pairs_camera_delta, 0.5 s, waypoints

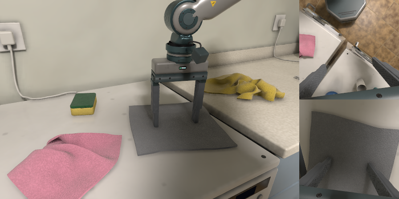R 71 54 573, -1 91 42, -98 8 -18, 100. L -310 -12 62, -1 91 42, -30 40 -87, 128. Camera 307, 1 -91 -42

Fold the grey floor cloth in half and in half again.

R: position x=-19 y=-39 z=-15 rotation rx=+0.0 ry=-1.2 rz=-0.7 grip=+8 | L: position x=+0 y=+0 z=+1
